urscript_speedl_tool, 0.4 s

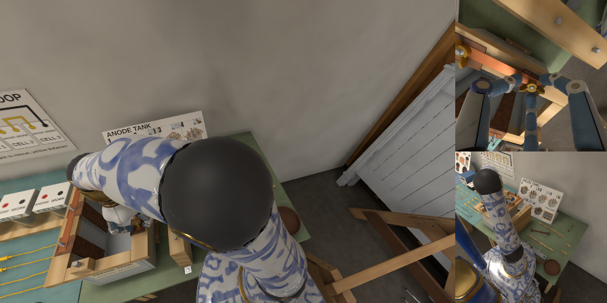R -268 546 214, 0 100 0, 29 0 -96, 32, tips 0 -24 146, 20 12 147, -21 12 146. Base. Camera 773, 0 74 67, 100 0 0

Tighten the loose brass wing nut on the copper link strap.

speedl(in_tool([0.000, 0.000, 0.000, 0.01, 0.00, 1.83]), a=5)
rq_move(231)
set_thumb([0.000, 0.014, 0.003])
set_index([-0.008, -0.006, 0.001])
set_middle([0.007, -0.007, 0.001])
set_base([0.000, 0.000, 0.000])
